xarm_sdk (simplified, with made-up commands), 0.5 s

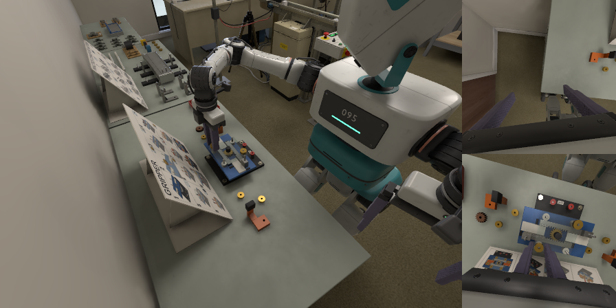R 467 -267 97, 0 0 -100, -7 100 0, 28. L 346 293 207, 0 0 -100, 23 -97 0, 128. Base. Camera 684 266 651, -32 -60 -73, -85 52 -5
right.set_servo_cartesian([467.3, -267.4, 97.4, 179.9, 0.0, -176.2])
right.set_gripper_position(188)
left.set_servo_cartesian([345.8, 293.0, 207.3, -180.0, -0.2, 13.2])
left.set_gripper_position(850)
base.move(0.0, 0.0, 0.0)

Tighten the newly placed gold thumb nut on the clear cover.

right.set_servo_cartesian([467.4, -267.6, 97.7, 179.9, 0.0, -164.8])
right.set_gripper_position(2)
left.set_servo_cartesian([345.9, 293.0, 207.1, -180.0, -0.2, 13.3])
base.move(-0.1, 0.0, 0.0)
